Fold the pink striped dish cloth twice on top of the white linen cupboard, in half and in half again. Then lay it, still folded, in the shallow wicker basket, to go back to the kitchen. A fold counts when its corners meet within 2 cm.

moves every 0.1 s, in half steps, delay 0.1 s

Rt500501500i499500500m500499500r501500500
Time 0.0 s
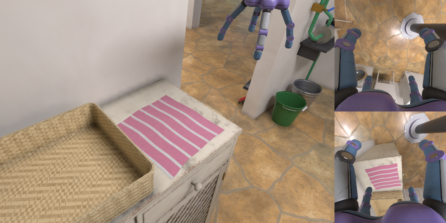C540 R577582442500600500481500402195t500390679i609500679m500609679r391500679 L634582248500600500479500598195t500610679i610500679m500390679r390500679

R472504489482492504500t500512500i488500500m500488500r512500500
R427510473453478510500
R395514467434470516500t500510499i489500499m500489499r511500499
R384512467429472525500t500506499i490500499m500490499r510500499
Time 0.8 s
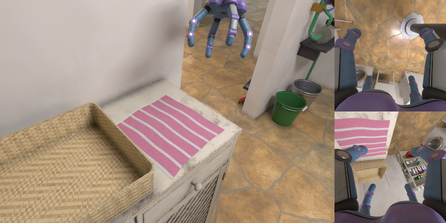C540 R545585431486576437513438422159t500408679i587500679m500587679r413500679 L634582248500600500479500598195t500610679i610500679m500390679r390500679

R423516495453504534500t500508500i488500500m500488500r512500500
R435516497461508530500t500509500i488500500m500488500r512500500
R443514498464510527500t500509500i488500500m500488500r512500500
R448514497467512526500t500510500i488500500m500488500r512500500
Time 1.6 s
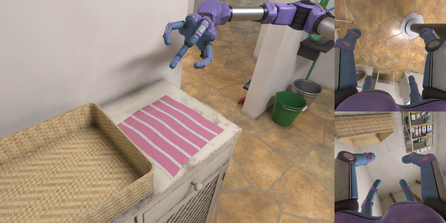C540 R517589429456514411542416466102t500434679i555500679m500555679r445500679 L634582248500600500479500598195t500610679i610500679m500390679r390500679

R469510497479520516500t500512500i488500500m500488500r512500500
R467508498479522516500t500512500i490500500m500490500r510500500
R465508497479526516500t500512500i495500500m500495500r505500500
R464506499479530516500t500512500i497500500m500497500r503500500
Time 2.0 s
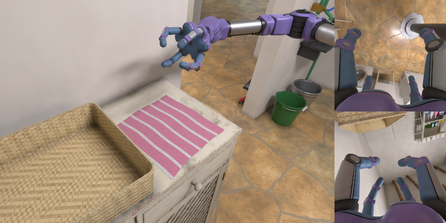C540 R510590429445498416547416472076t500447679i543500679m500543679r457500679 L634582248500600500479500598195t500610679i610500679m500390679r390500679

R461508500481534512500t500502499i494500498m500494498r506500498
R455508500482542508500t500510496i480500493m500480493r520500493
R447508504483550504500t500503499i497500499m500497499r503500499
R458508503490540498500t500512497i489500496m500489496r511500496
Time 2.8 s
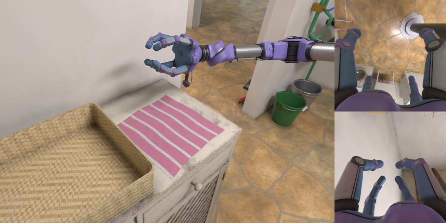C540 R494593431413482454537414465057t500460678i536500678m500536678r464500678 L634582248500600500479500598195t500610679i610500679m500390679r390500679

R478502502501518492500
R473508498506518485500
R465512496510520478500
R463512497514518473500
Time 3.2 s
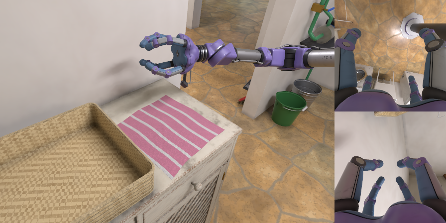C540 R488595432407490465525413458060t500459678i539500678m500539678r461500679 L634582248500600500479500598195t500610679i610500679m500390679r390500679

R463510497518516468500
R463510495523510466500
R464510493529504464500
R467510492531500463500
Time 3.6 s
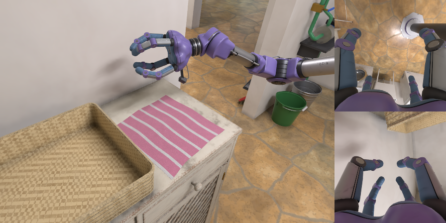C540 R480598431405516474501417444060t500460678i539500678m500540679r461500679 L634582248500600500479500598195t500610679i610500679m500390679r390500679

R470512489535496464500
R471514487537492463500
R473522481541488460500
R476530474545486459500
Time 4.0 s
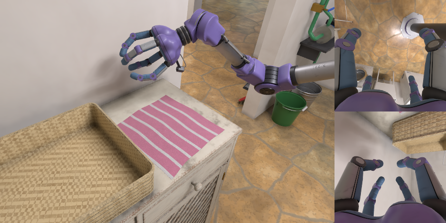C540 R474602429414546477485436424060t500460678i539500678m500540679r461500679 L634582248500600499479501598195t500610679i610500679m500390679r390500679

R481546459551484455500
R488564442559482452500
R500578427563484453500
R513586419561486457500
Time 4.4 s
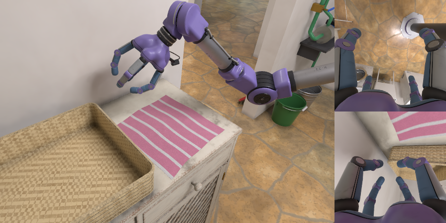C540 R471614419437577491484475405060t500460678i539500678m500540679r460500679 L634582248500600499479501598195t500610679i610500679m500390679r390500679

R527584418557490462500
R533578418555492467500
R537566424548492473500
R541552432542494479500
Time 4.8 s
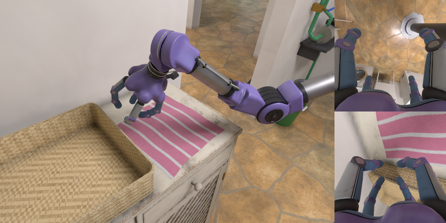C540 R478631403458589519492518402060t500460678i539500678m500540679r460500679 L634582248500600499479501598195t500610679i610500679m500390679r390500679

R530534456528496487500
R514516480513500494500
hold
hold
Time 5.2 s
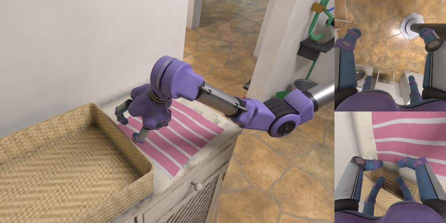C540 R483636395464587533497534406060t500460678i539500678m500540679r460500679 L634582248500600500479500598195t500610679i610500679m500390679r390500679

R506530507497500497500
R515556512496500494500
R514566514494500493500
R510554508492500493500
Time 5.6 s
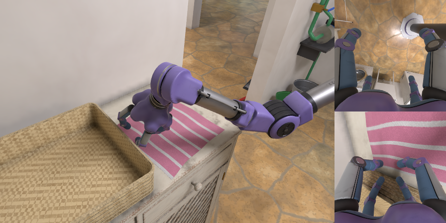C540 R485644397467589532497533405060t500460678i539500678m500540679r460500679 L634582248500600500479500598195t500610679i610500679m500390679r390500679

R507544505492500493500
R503536503494500493500
R499520502
hold
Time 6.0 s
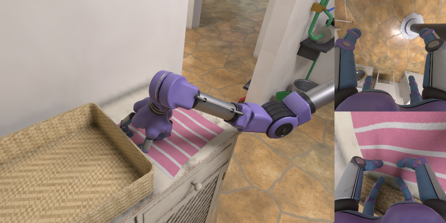C540 R486652398471592527499528404059t500460678i539499678m499539678r460500679 L634582248500600500479500598195t500610679i610500679m500390679r390500679

R500506500i502501501
Rm501502501
Rt500504500i497501501m501498501r504500500
R502506501m501497501
R506506500t500504500i497501501r504500500
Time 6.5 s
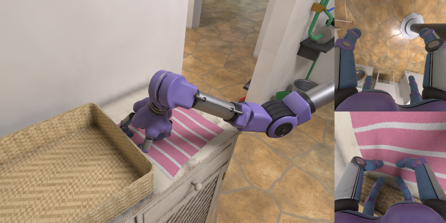C540 R486652397471592527499528404056t500462678i537499678m500537678r462500679 L634582248500600500479500598195t500610679i610500679m500390679r390500679

R508506501t500504500i496501500m501496500r504500500
R508506501t500504500i496501500m501496500r504500500
R508506501t500504500i497501501m501497501r504500500
R508506501t500504500i497501501m501497501r505500500
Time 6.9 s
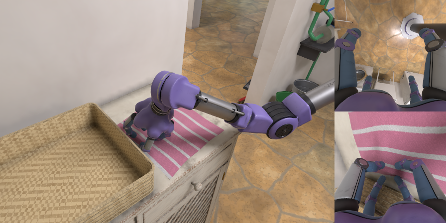C540 R488653398471592527499528404045t500467678i530500678m499531678r467500679 L634582248500600500479500598195t500610679i610500679m500390679r390500679

R509506499t500504500i497500501m501497501r505500500
R509506499t500504500i497500501m501497501r505500500
R508506501t500504500i497500501m501497501r505500500
R508506501t500504500i497501501m501497501r505500500
